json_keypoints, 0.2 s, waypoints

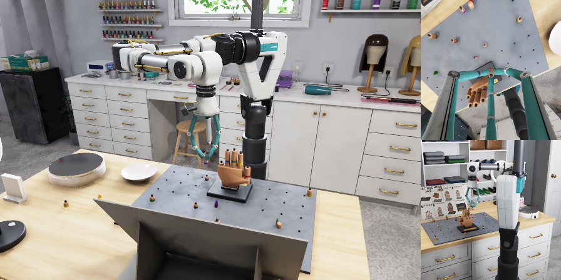R 369 -435 167, 0 -1 -100, -97 25 -1, 10, tips 0 -11 198, 10 6 198, -9 6 198. Base. Camera 1187 -799 611, -83 39 -40, 42 91 -1
{"arm": {"points": [368.6, -434.2, 287.3, 383.3, -438.9, 167.4, 354.8, -431.5, 167.3], "thumb": [0.0, -10.8, 198.4], "index": [10.3, 5.9, 198.4], "middle": [-9.0, 6.0, 198.5]}, "base": [0.0, 0.0, 0.000]}

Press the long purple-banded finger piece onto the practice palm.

{"arm": {"points": [355.4, -382.4, 294.4, 364.8, -385.0, 174.4, 345.4, -380.0, 174.4], "thumb": [0.0, -2.5, 195.3], "index": [-0.9, -0.6, 194.0], "middle": [2.5, -1.8, 193.4]}, "base": [0.0, 0.1, 0.000]}
